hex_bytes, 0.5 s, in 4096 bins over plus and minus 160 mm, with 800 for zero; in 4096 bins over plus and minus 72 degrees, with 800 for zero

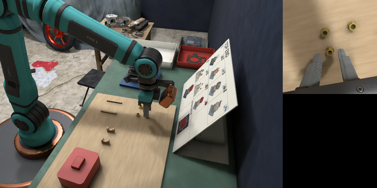R 24 616 646, 0 100 0, 24 0 97, 30. Camera 1442, 0 63 77, 100 0 0

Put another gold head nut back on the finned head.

7F47F78F57FF80280DB94
